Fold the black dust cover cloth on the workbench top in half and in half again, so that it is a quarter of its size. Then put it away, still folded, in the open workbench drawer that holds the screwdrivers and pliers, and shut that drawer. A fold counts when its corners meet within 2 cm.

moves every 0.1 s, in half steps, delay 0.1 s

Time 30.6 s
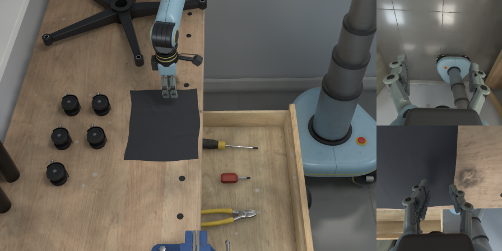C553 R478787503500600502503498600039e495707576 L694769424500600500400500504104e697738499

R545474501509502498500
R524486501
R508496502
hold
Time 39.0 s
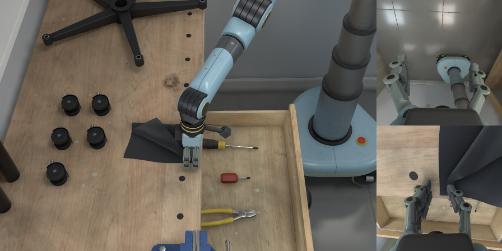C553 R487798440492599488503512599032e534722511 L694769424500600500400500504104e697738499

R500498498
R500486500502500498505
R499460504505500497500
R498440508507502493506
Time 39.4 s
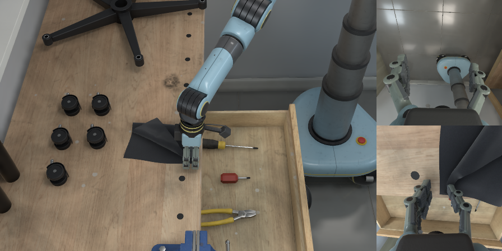C553 R487794439493599490503510599037e533721511 L694769424500600500400500504104e697738499

R486450530512510492500
R472466549512520490500
R459484573510532492500
R449494590507538493500
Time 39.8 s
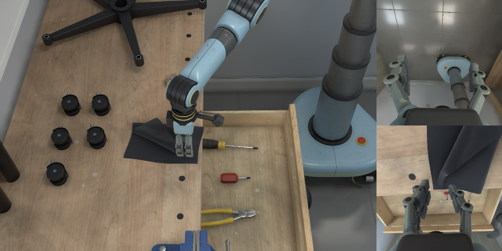C553 R480786451499600498522502598038e528721515 L694769424500600501400500504104e697738499

R446500597505540497500
R448498598502540498500
R450498598500540498500
R448498598500540498500
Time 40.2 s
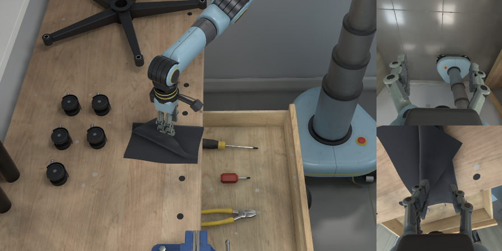C553 R470786470500600499546501589038e516731535 L694769424500600501400500504104e697738499

R446498597500540498500
R449498594500538500500
R458498579500532500500
R468496561500524498500
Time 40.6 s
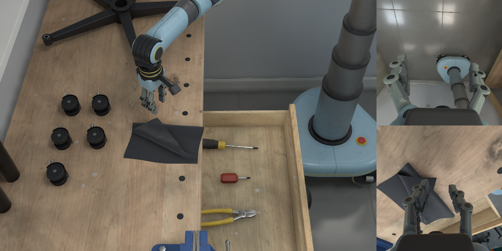C553 R459786489499600499569501573038e506729554 L694769424500600500400500504104e697738499

R481498533502514498500
hold
hold
R502498502500500500500
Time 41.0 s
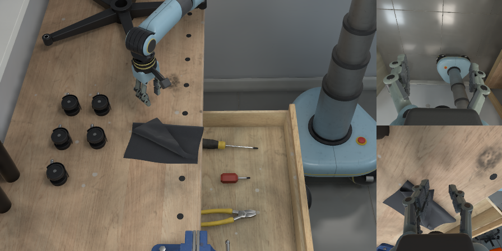C553 R457786493500600500573500568038e504727557 L694769424500600500400500504104e697738499

hold
hold
R502508488498480502496
R505516475496456501491
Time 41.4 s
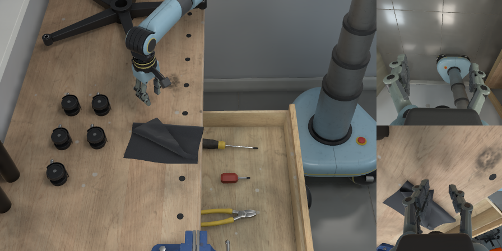C553 R457786492500600499569501572036e505728557 L694769424500600500400500504104e697738499

R507522465495440503500
R508526461495434503500
R507532467495440503500
R505534476495454503500
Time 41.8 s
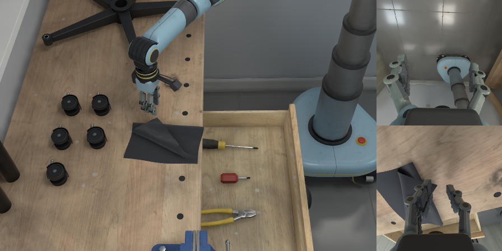C553 R459792485499600496530504595029e509731549 L694769424500600500400500504104e697738499

R503532486498474502500
R501530494498490502500
R500522498
R502516502
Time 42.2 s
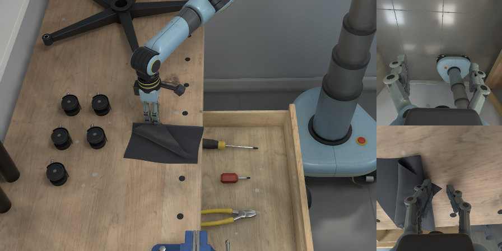C553 R459799483499600494518506598029e511733546 L694769424500600500400500504104e697738499

R500506500500500500500
R500506500
hold
hold
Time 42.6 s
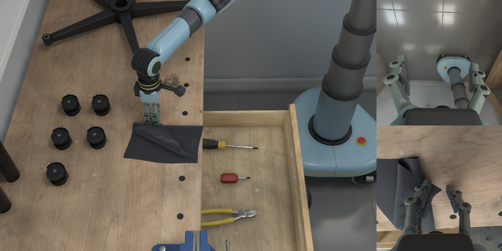C553 R459799483499600494518506598029e511733545 L694769424500600500400500504104e697738499

hold
hold
R500506498500500500494
R499506494500500500488
R500506492
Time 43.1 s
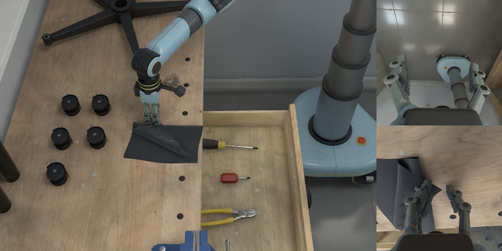C553 R459799483499600495518505598021e512732544 L694769424500600500400500504104e697738499

R500506490500500500490
R500506492
R500506492500500498494
R498506491502500498494
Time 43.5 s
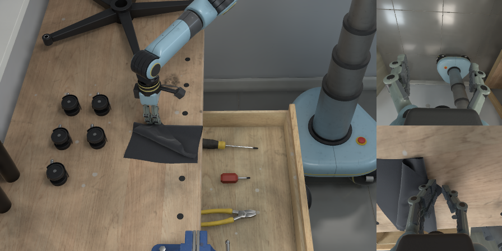C553 R459799481499600495518505598005e513731541 L694769424500600500400500504104e697738499

R499506494506502499500
R499504494506502499500
R499504494
R498502498500500502500
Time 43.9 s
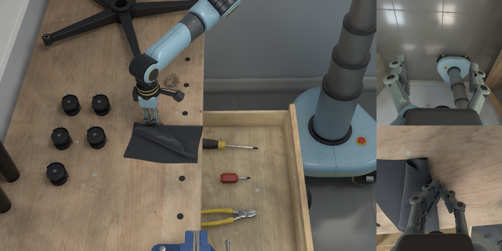C553 R458799479500600499518501598000e515727534 L694769424500600500400500504104e697738499

R500500500495500503500
R500494498494500501500
R500486492494500501500
R497478485
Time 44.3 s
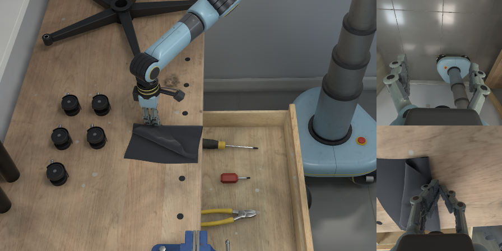C553 R458798478499600495518505598001e514730538 L694769424500600500400500504104e697738499

R497474483498500500495
R500482490
R500494498
hold
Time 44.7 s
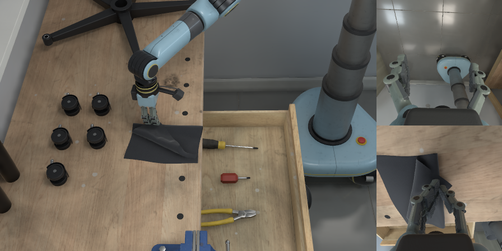C553 R458795476499600494518506598000e514728535 L694769424500600500400500504104e697738499

hold
hold
hold
R499498514502506500513
R496498528504510499525
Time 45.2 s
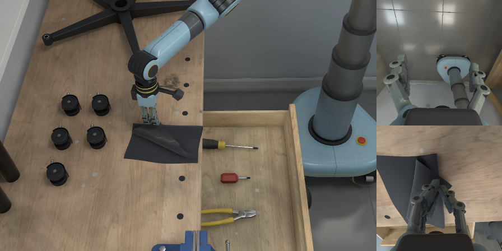C553 R458795478499600495521505598005e513728537 L694769424500600500400500504104e697738499

R495498536507512497500
R495498536506512499519
R498504528504510499500
R500512522504508499500
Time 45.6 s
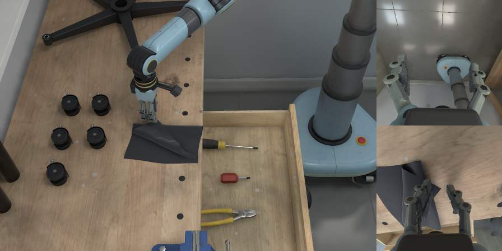C553 R457795484500600499528501596030e511730542 L694769424500600500400500504104e697738499

R500522512
R501528506
R504520503500502500500
R505508505500506500500
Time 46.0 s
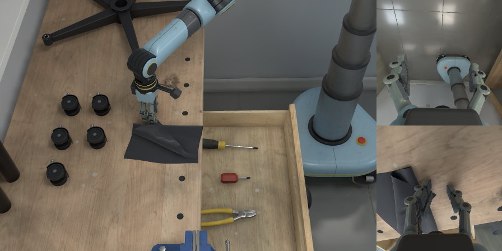C553 R457799485500600500530500595030e512731542 L694769424500600500400500504104e697738499

R516508513500510500500
R524508521502516500500
R530508524502520498500
R532508525502520498500
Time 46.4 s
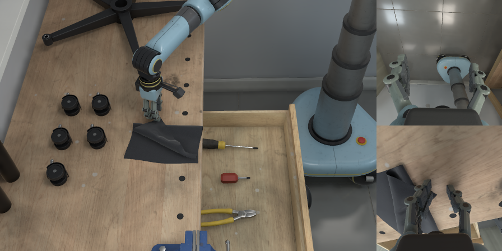C553 R461799488499600499541501591030e510734551 L694769424500600500400500504104e697738499

R532506525502520498500
R530500522502520498500
R522484514502518498500
R511464504500522498506
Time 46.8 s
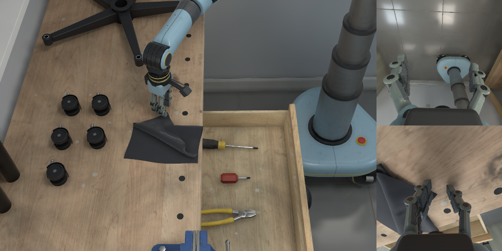C553 R467798492499600500553501584030e507734561 L694769424500600500400500504104e697738499

R503456486500544498500
R501460474500562498510
R501468465500566498500
R502476470500558500500
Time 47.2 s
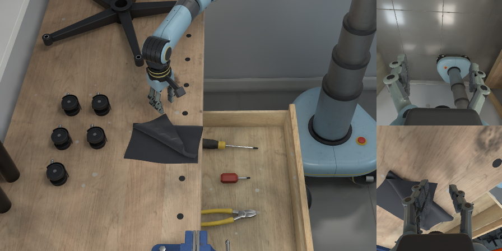C553 R467789486501600500586500552040e507732556 L694769424500600500400500504104e697738499

R502486482500534500500
hold
hold
hold
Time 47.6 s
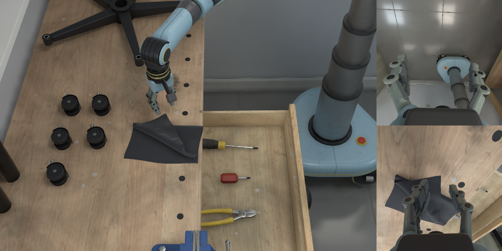C553 R467788485500600500590500543040e508732553 L694769424500600500400500504104e697738499

R495520495500502502493
R488540489500504502500
R490548490
R493544495
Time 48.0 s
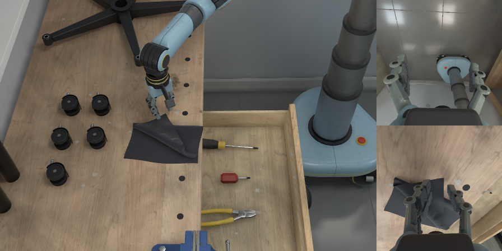C553 R465795483500600500591500542033e511734548 L694769424500600500400500504104e697738499

R498532500
R500520500
hold
R502508500500500502500
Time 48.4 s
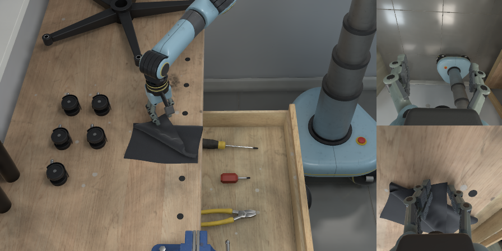C553 R465799483499600499591501542033e512735547 L694769424500600500400500504104e697738499

hold
hold
R498508502500500498490
R496506499
